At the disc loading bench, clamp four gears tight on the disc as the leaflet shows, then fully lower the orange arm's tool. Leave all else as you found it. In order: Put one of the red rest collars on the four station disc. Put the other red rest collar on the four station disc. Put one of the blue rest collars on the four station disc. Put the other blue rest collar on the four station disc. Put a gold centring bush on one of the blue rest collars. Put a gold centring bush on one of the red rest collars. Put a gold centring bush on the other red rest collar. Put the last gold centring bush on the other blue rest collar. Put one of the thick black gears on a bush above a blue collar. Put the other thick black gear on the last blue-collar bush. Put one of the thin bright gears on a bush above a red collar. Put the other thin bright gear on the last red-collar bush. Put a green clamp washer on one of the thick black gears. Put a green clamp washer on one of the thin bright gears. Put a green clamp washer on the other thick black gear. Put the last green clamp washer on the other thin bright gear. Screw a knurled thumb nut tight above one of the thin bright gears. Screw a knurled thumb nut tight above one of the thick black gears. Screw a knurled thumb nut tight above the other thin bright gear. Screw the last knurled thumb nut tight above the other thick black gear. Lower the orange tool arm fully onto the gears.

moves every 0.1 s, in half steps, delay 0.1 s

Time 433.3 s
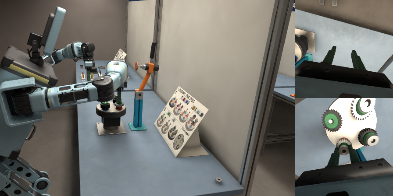C519 R462629613500600500499500600029e451589538 L402619684501600499473501596048e334588712

R501498498500604500500
R501498498502604500500
R501498496502606500500
R501498496500606500500
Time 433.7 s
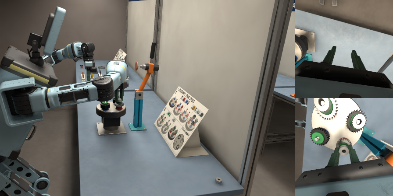C519 R462629613500600500569500572029e451588538 L402619684501600499473501596048e334588712

R501498496500606500500e500488498
R501498498500606500500
R501498496500606500500
R501498496500606500500
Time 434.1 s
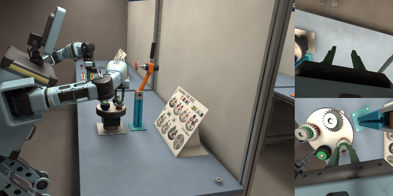C519 R463630613500600500600500502029e451587537 L402619684501600499473501596048e334588712

R501498496500606500500
R499498496500606500500
R499498496500606502500
R499498496500606502500
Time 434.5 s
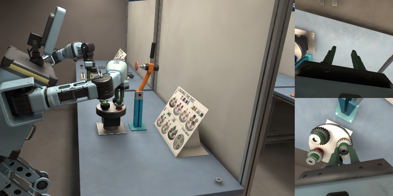C519 R463630613501600500573500432029e451586537 L402619684501600499473501596048e334588712

R499498496500604502500
R499496496500604500500
R497496497500606500500
R497496497500606502500
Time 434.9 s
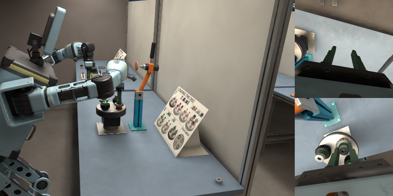C519 R463630613500600500504500400029e451585537 L402619684501600499473501596048e334588712

R497496497500606502500e497484497
R499496496500604500500
R499496496500598500500
R499496496500588500500
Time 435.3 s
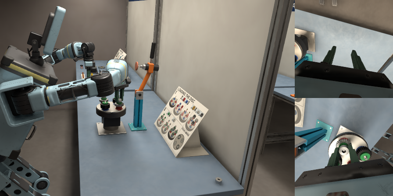C519 R463630613500600500433500426029e450583537 L402619684501600499473501596048e334588712

R497496497500570500500
R497496497500550500500
R499496496500526500500
hold
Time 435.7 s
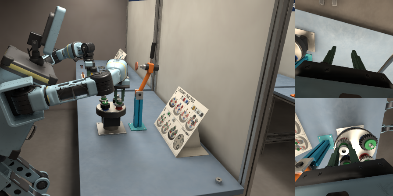C519 R463630613500600500405500469029e450582537 L402619684501600499473501596048e334588712

R499496496500502500500
hold
R500500498
hold
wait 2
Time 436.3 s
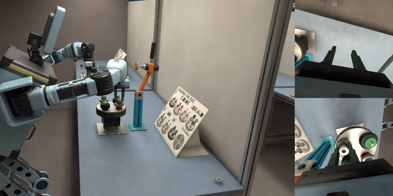C519 R463630613500600500404500473029e450582537 L402619684501600499473501596048e334588712

R500500500
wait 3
R500500500500500500515
R500500500500500500509
hold
hold
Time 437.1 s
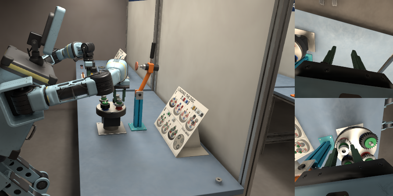C519 R463630613500600500404500473038e450582537 L402619684501600499473501596048e334588712

hold
R500498500500490500500
R500496500500476500500
R500496500500466500500
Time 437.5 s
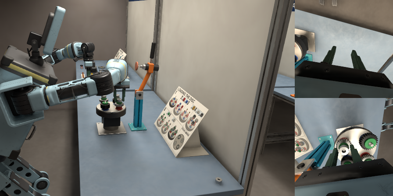C519 R463629613500600500405500468038e450582537 L402619684501600499473501596048e334588712

R500498500500458500500
R500500500500442500500
R498500500500422500500
R500500500500406500500
